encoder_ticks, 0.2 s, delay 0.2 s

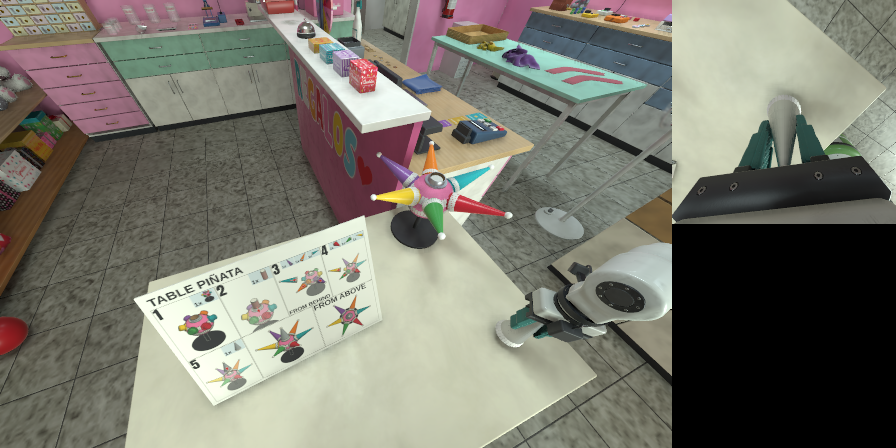R joints 118 82 -118 119 -111 70 52, 489 -273 871, 0 0 -100, -71 -71 0, 35. Torso joints 486. Base. Head -20 52. Camera 513 169 1401, 58 -21 -79, -34 -94 0
3385,2986,705,3401,781,2842,2641,35,486,0,0,2048,1821,2639

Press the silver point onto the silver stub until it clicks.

3336,3027,780,3419,856,2888,2676,0,486,0,0,2048,1822,2637
